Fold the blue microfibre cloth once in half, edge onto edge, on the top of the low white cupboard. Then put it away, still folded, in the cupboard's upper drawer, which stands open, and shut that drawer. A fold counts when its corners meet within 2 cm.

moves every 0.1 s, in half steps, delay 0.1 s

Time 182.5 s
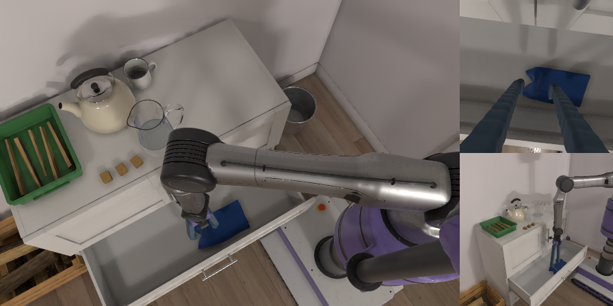C569 R470901318500600500587500550075e477687317

R500496500500490500500
R499498498501486502500
R499498498501482502500
R499498498499480503500
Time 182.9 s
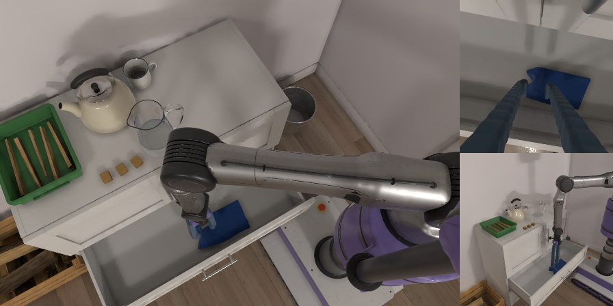C569 R470901318499600500583500556054e477687317

R497498497499476503500
R497500497499472503500
R499500498501470502500
R500500500501468504500
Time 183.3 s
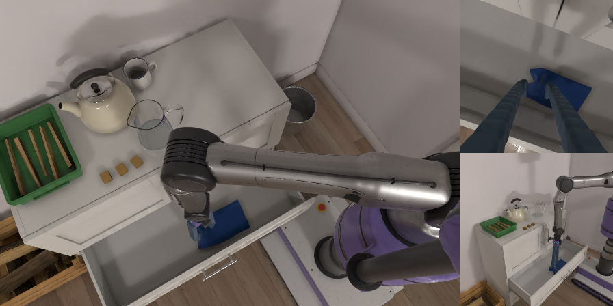C569 R469901318498600499569502572054e477688318

R499498498499468504500
R499498496499468504500
R497500497499468503500
R494502495499468503500
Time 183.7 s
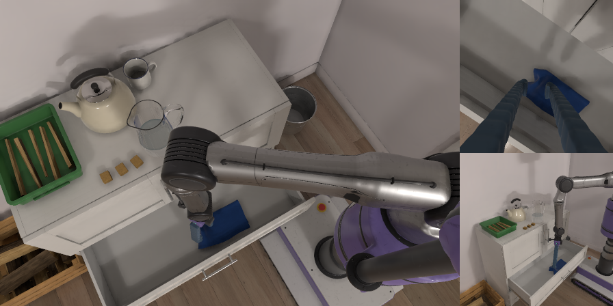C569 R469902317496600498552504585054e477688318

R495500497499468504500
R497500497501468504500
R498500494501468502500
R496502495501468502500
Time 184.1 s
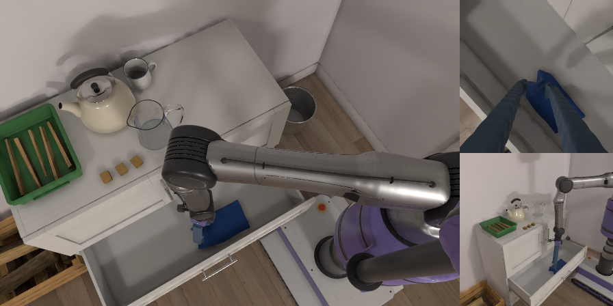C569 R468903316494600497527505596054e477689319

R497502497501470504500
R497502497503470503500
R497502497503468503500
R496502495501468504500
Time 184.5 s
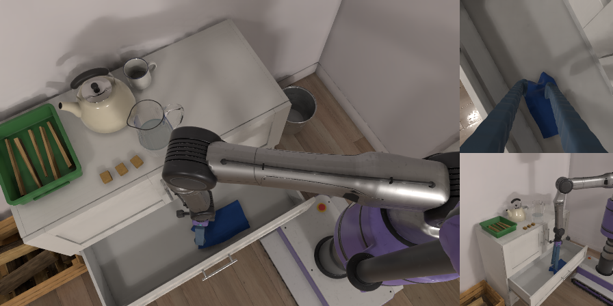C569 R467904316493600496503504600054e477691319

R498504494501468504500
R498504494503468501500
R494502495503470501500
R493502498501472504500
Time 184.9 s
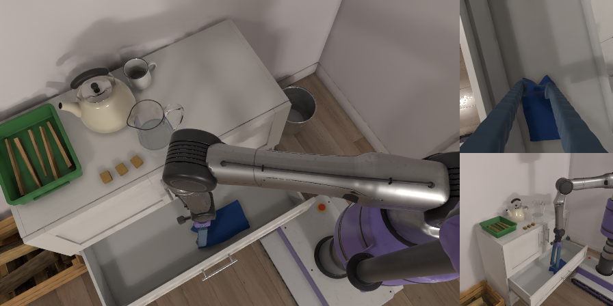C569 R466905315492600496482503598054e477692319

R495502497501474504500
R497502497501478502500
R495500497501482502500
R497502499501484502500
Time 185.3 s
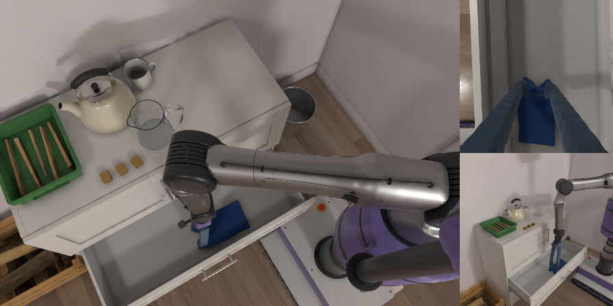C569 R465907314491600495461501592054e477693319

R499500498501488502500
R499500498501492502500
hold
hold
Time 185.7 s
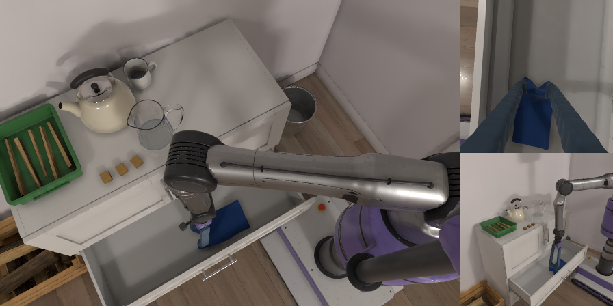C569 R465908314491599495454500589054e477694319

hold
R500498500
R500502500
R500506500
R500510500
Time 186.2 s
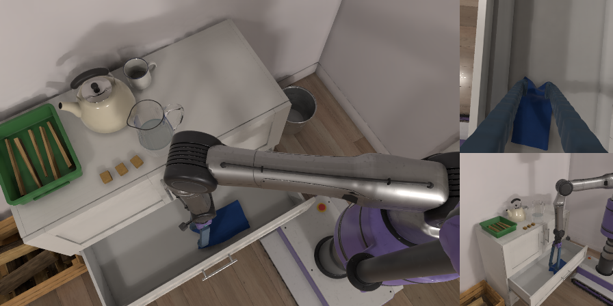C569 R465908314491599495454500589054e477695319

R500514500
R498516501
R498514501
R500512500
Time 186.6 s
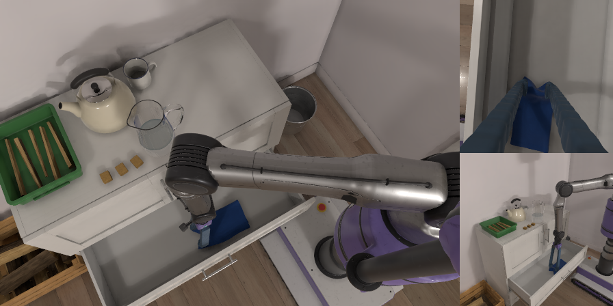C569 R465912314491599495454501589054e478698319

R499514498
R497516497
R495514497
R494510495
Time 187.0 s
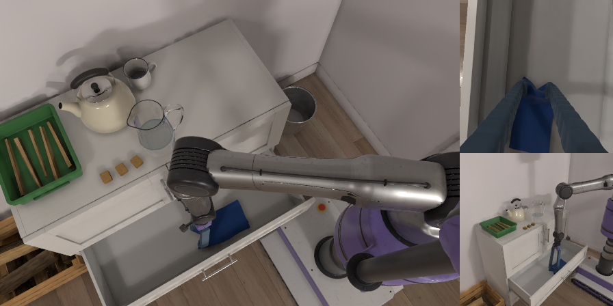C569 R464916314491599495454501589054e478703319

R494510495
R494510495
R496506495
R496502495
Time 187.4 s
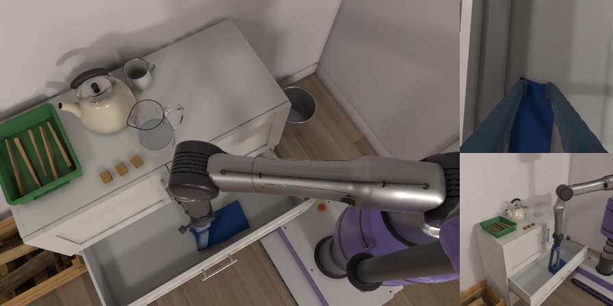C569 R463919313491599495454501589054e478706317

R497498497500500500500
hold
hold
hold
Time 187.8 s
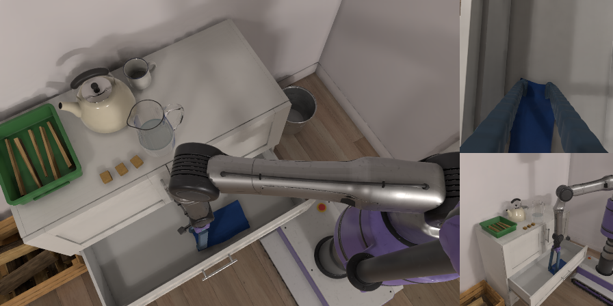C569 R463919312491599495454501589054e478706317

R498498501500500500534
R497498499
R497498497
R494496495
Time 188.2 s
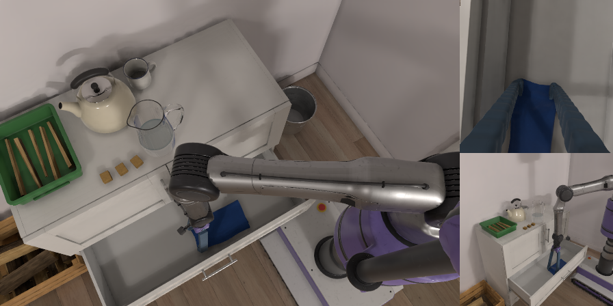C569 R462920312491599495454501589088e478706317

R496496495
R496496493
R496494493
R495492497
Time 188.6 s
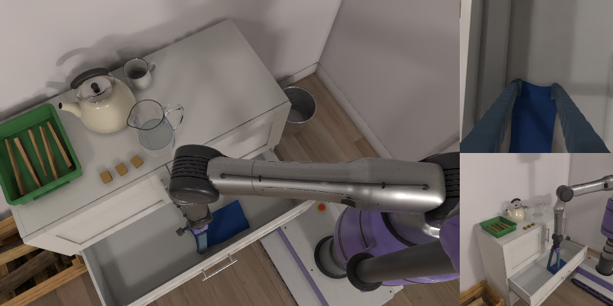C569 R461919311491599495454501589088e478706315

R497488497
R497484497
R497478497
R496472495
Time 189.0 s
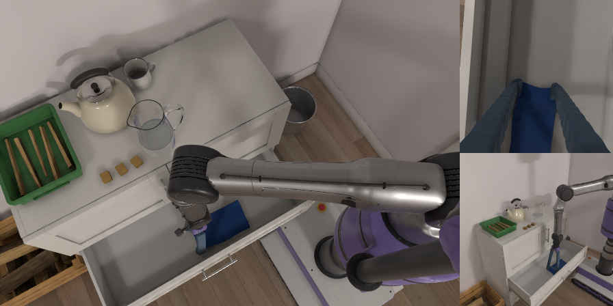C569 R460917310491599495454501589088e478705315

R494466494
R489460493
R489458493
R490460495
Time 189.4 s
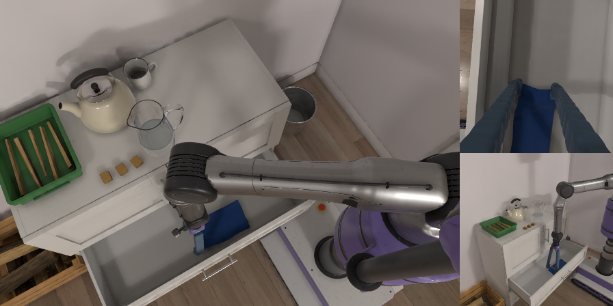C569 R458909309491599495454500589088e477696313

R487464493
R491472492
R494482495
hold
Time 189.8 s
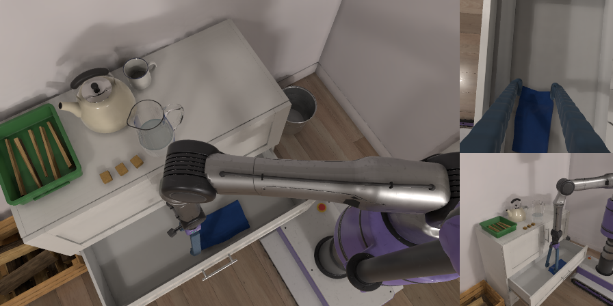C569 R455904308491599495454500589088e476691312

hold
hold
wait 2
R504496501500502500464
R509496501500506500500
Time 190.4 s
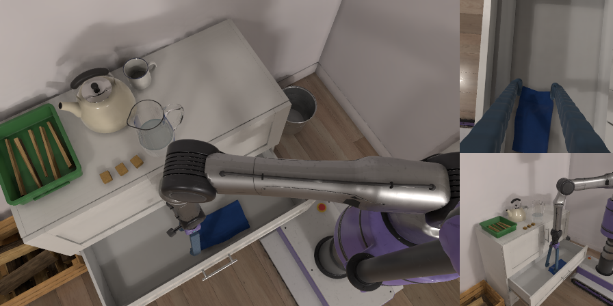C569 R455904308491599495454501589088e476691312

R512498505500512500500
R515498508499514498500
R520496510499516498500
R523494514499520498500
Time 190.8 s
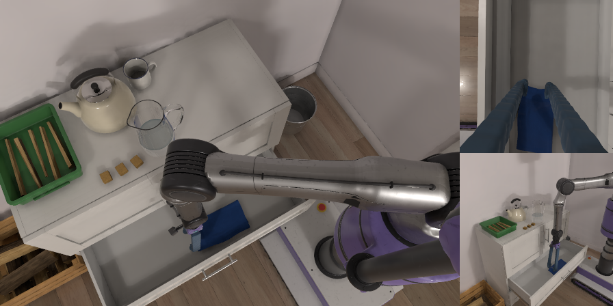C569 R458904309491599495462501592052e477691314

R526496515499524498500
R526498515499526498500
R533498517499528498500
R535498518499532496500
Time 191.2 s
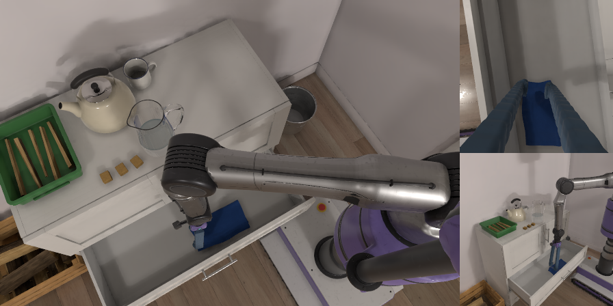C569 R464904313492600496480502598052e477691317

R535498518497532497500
R535498516497532497500
R535496518499532496500
R537494518499532496500
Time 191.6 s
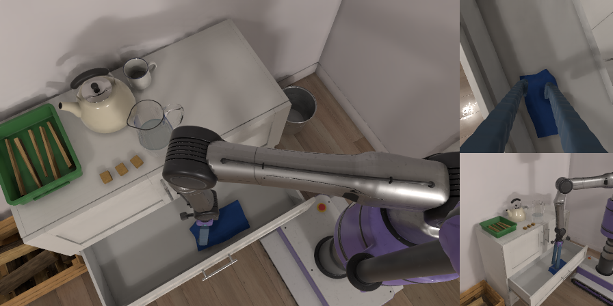C569 R471904317492600496504505600052e478691322

R536494520499532496500
R534496521499532496500
R531498519499532496500
R531498519501532497500
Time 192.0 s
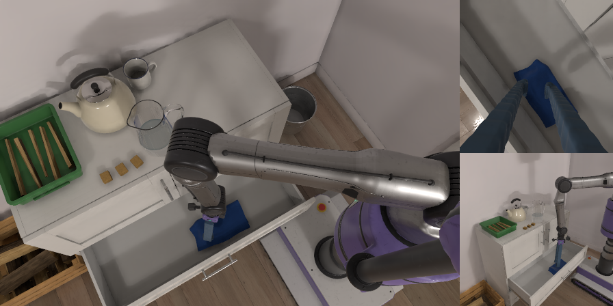C569 R478904320494600496525505597052e478691326

R533500519501532497500
R535504516501532496500
R535504518501532496500
R536502520503532495500
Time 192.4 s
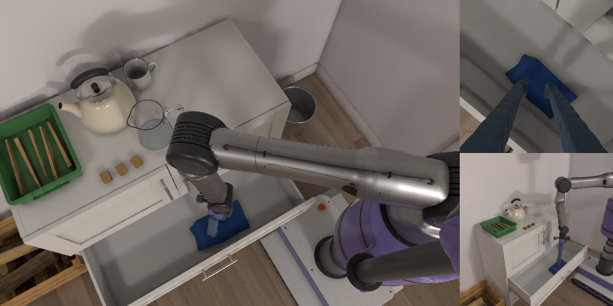C569 R485905325495600497548505588052e479692330

R536502520503532495500
R535504518501532496500
R533506519501532497500
R533506519501532497500
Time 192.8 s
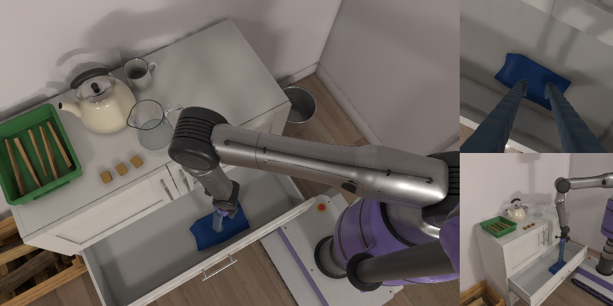C569 R493906329497600499568503573052e480694334

R530508516501530496500
R528510514501528496500
R524510511501522497500
R522512510502518499500
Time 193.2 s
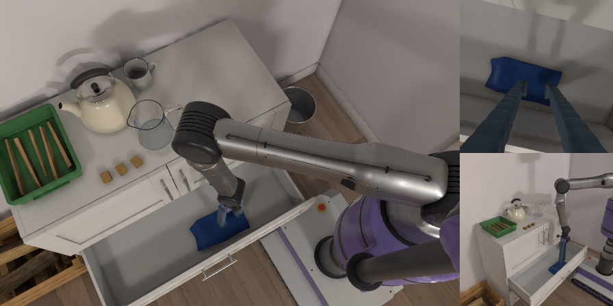C569 R500909333500600499584501554052e482698339

R517514507502514499500
R511518507502512499500
R508516504500508500500
R505510503500506500500
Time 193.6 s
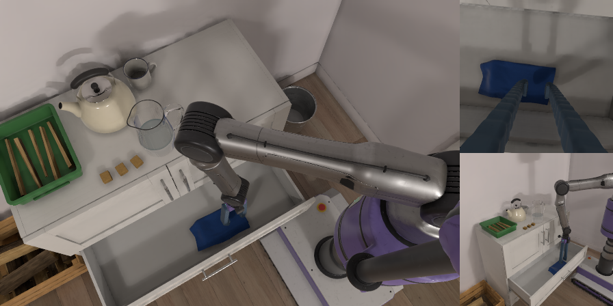C569 R503913334500600500589500546052e483701340

R503504501
hold
R499496498
hold
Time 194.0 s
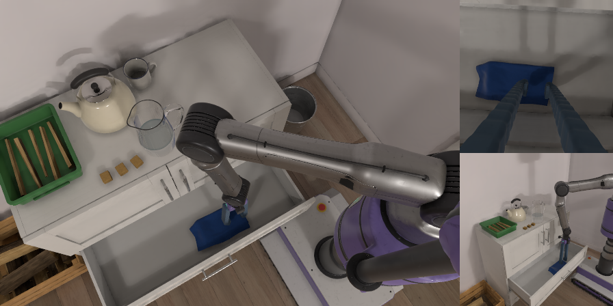C569 R504915335500600500590500543052e483703341

hold
hold
R498504501
R496512501
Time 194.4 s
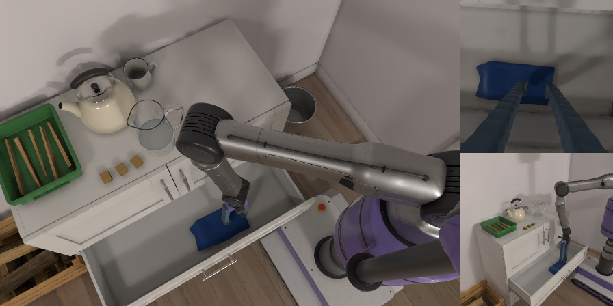C569 R504915335500600500590500544052e483703341

R496514501
R500514500
R499512498
R499510498
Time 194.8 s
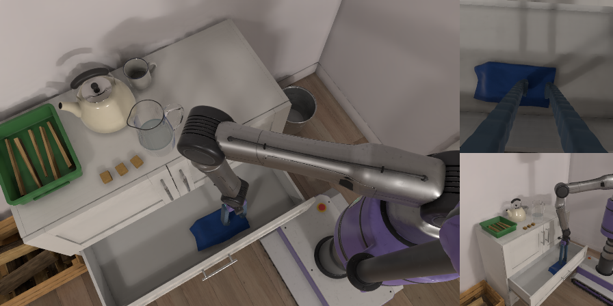C569 R503919335500600500590500544052e483707341

R499506498
R502504499
hold
R500498500
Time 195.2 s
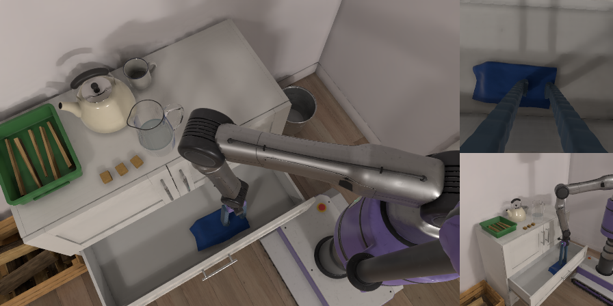C569 R503921335500600500590500544052e484709340

R498498501
hold
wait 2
R502500499
R504502499
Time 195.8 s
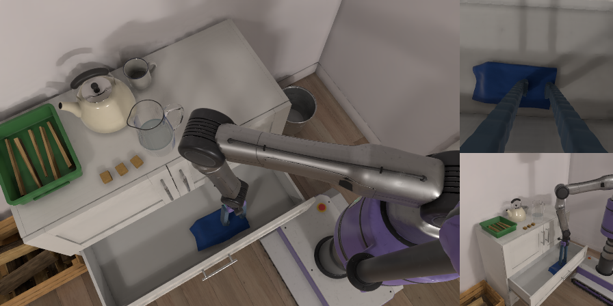C569 R503921335500600500590500544052e484709340

R501502497
R499500498
hold
R500498500
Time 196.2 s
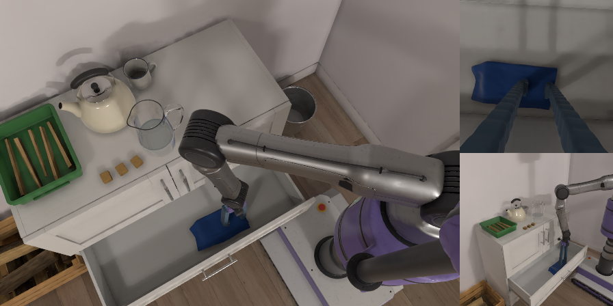C569 R503922335500600500590500544052e484710340

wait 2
R500500500
R500502500
R500502500
hold
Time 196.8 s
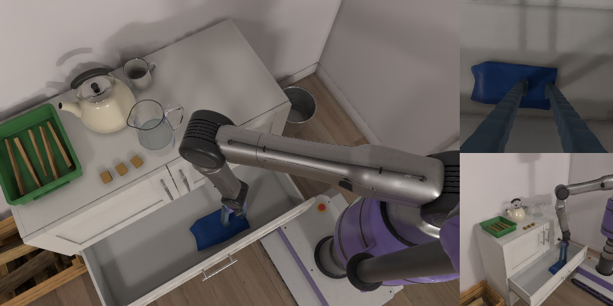C569 R503923335500600500590500544052e484711340

R500502500
hold
hold
R500502500500500500490
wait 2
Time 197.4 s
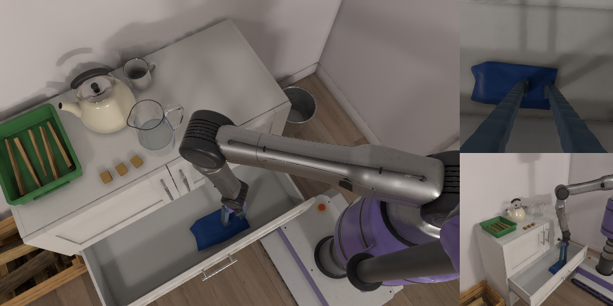C569 R503923335500600500590500544042e484711340

hold
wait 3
R500502500500500500490
hold
hold
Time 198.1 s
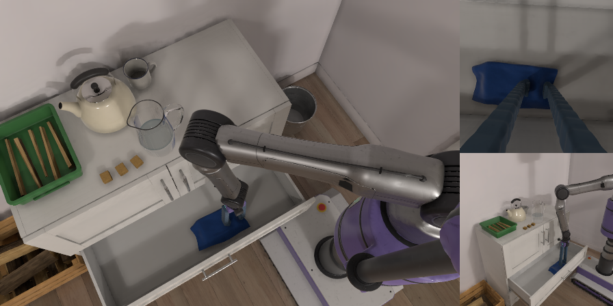C569 R503923335500600500590500544034e484711340

hold
hold
hold
R501502497500500500490
hold
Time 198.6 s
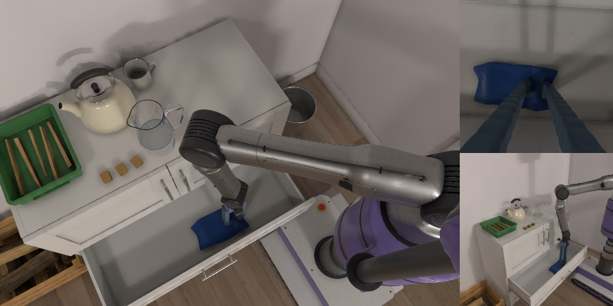C569 R503923335500600500590500544033e484711340

hold
R502502499500500500497
hold
hold
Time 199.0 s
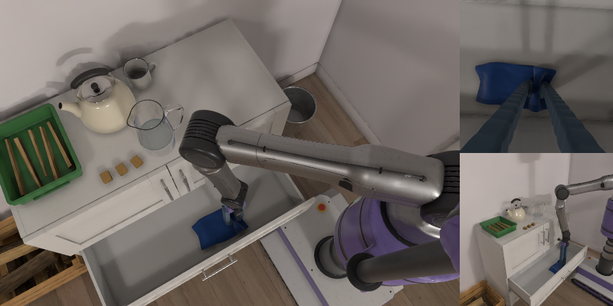C569 R503923335500600500590500544020e484711340

hold
hold
R502502499500500500490
R502502499500500500490
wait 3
R502502499500500500496
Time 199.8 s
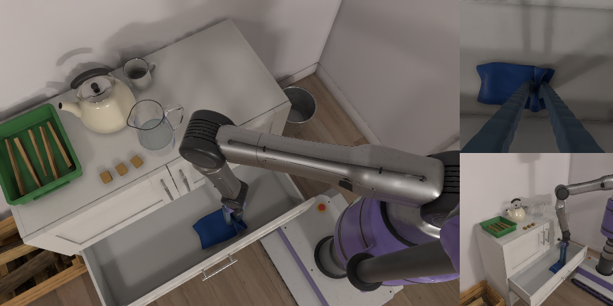C569 R503923335500600500590500544013e484711340

R502502499500500500509
hold
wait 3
R500502500500500500493
R500502500500500500493
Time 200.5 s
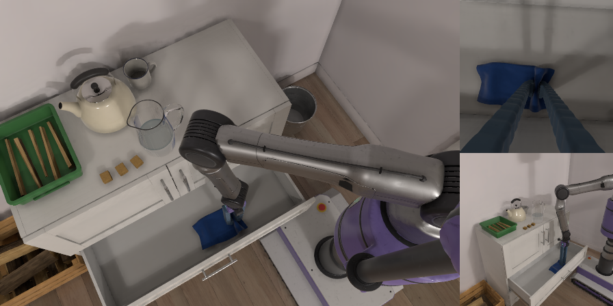C569 R503923335500600500590500544013e484711340

R502502499500500500493
R502502499500500500495
R502502499500500500495
hold
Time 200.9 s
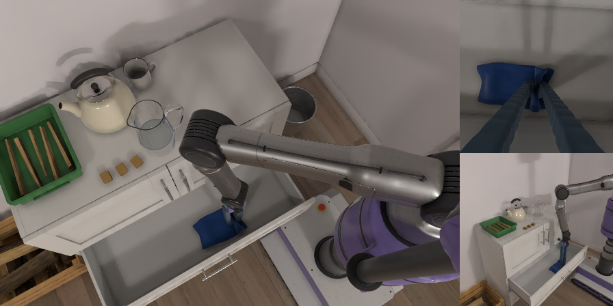C569 R503923335500600500590500544008e484711341

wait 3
R502500499
R503498501
R505496503
R506492505
R508494506
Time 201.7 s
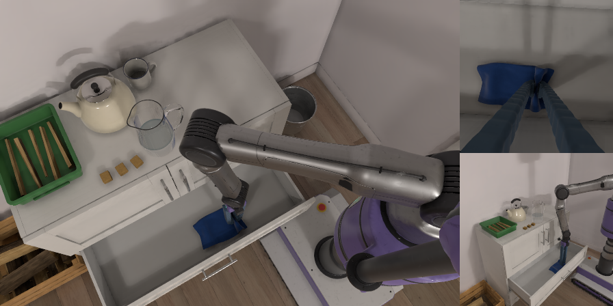C569 R504922335500600500590500544008e484710342

R508496506
R511496507
R511494509
R512494511
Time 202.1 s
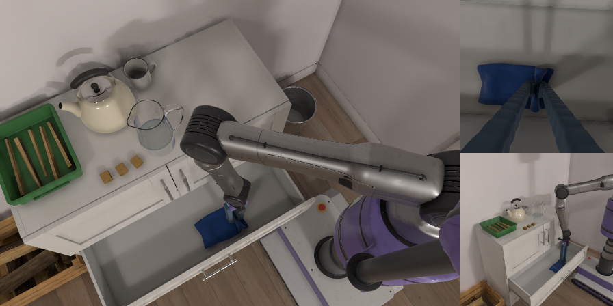C569 R506922337500600500590500544008e485710344

R512496511
R514496510502498499500
R513496508
R514494510
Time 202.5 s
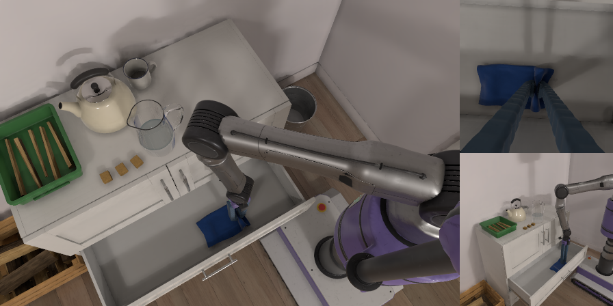C569 R508922339500600500589500545008e486710347

R514496512
R514496512
R516496512
R516496512500498500500
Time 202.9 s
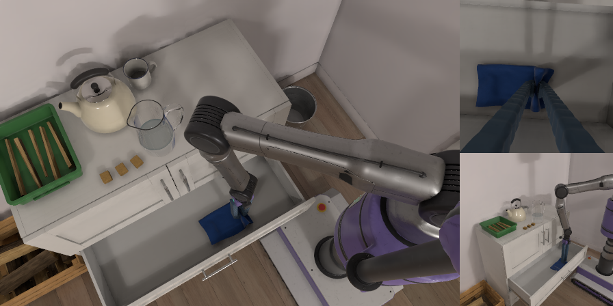C569 R511921342500600500589500545008e488711351

R514496512
R514496512
R517496514
R517496514
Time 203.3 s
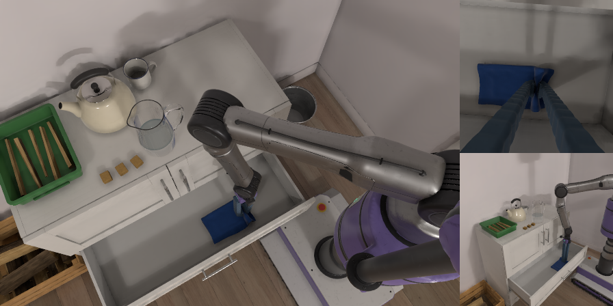C569 R514921344499600499589501545008e489711355

R515496514502498499500
R514496512
R516496512
R514496510501500497500
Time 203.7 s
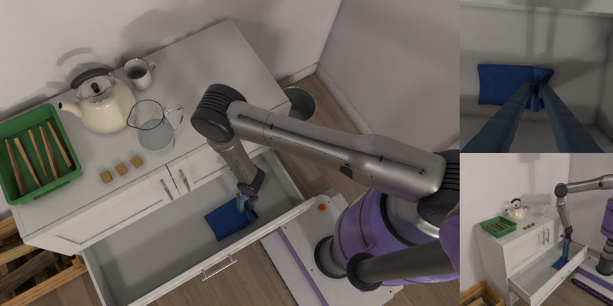C569 R518921347499600500589501546008e492711360

R511496509
R508496506
R506496505
hold
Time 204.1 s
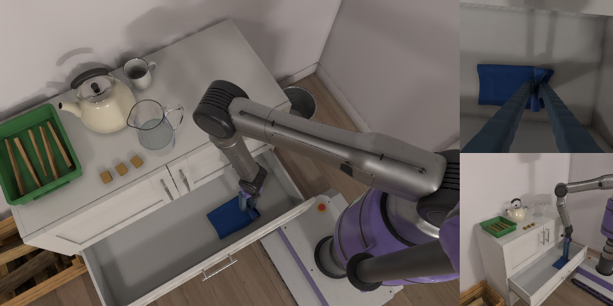C569 R520921349500600500589500546008e493711362

hold
hold
R502502499
R500506500
